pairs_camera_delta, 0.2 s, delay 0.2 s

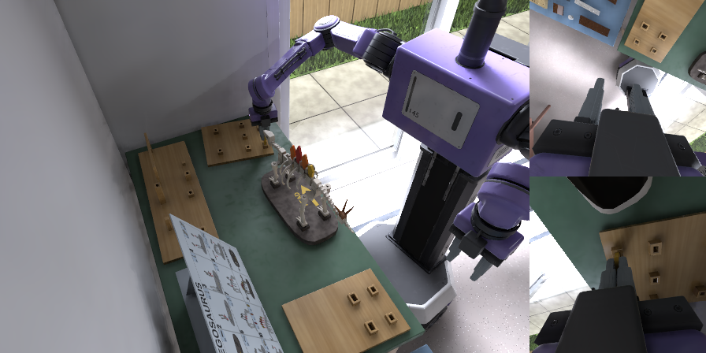R -1 -151 1460, 4 67 74, -97 20 -12, 6. L 378 162 742, 4 68 74, -59 -58 56, 40. Base. Camera 1822, -4 -67 -74

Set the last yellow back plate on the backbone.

R: position x=-4 y=-26 z=-31 grip=-6 | L: position x=+0 y=+0 z=+0 | base forward=+0 left=+0 turn_left=+0.0
